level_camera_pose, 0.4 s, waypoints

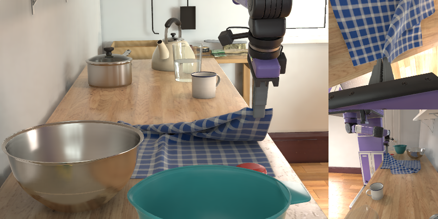R 200 300 1160, 0 93 36, -2 -36 93, 3. Camera 424, 0 25 97, 100 2 0
R550575540500593536498464593003

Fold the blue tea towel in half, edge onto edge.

R550594528499586550498450586006
